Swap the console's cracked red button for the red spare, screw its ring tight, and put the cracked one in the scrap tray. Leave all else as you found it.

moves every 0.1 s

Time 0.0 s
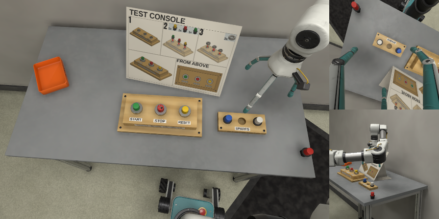C568 R582671336500600500401500517175t500404700i583548700m417548700e649636293

R499499499
B500502500
B500509500
B500518500
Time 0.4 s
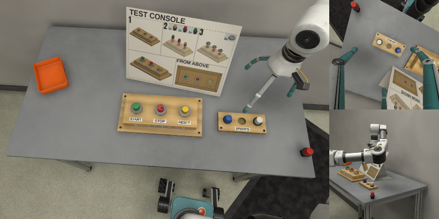C568 R581671336499600500401499517175t500404700i583548700m417548700e647636293

B500528500
B500537500
B500545500
B500551500
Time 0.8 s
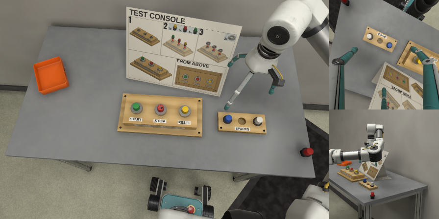C568 R564671339500600500401500517175t500404700i583548700m417548700e632636296

B501556500
B501561500
B500566500
B500569501
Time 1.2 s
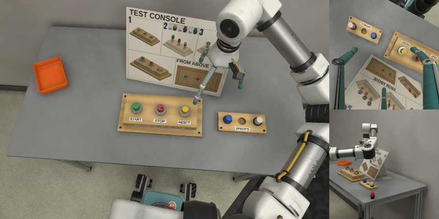C568 R537671344500600500401500517175t500404700i583548700m417548700e607636301

B500571501
B500572500
B500572500
B501569500
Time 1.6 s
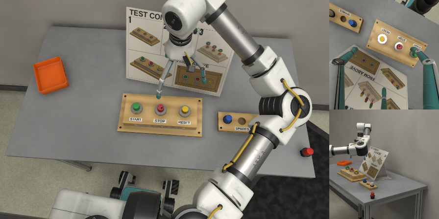C568 R507671349500600500401500517175t500404700i583548700m417548700e577636305

B501566500
B500562500
B500557501
B500550501
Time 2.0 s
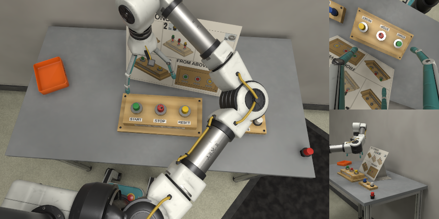C568 R481671354500600500401500517175t500404700i583548700m417548700e552636310

B500543500
B500536500
B500527500
B500518500
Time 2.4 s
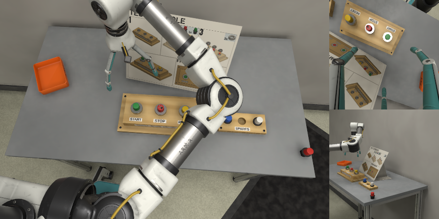C568 R467671356500600500401500517175t500404700i583548700m417548700e537636312

B500509500
hold
hold
hold
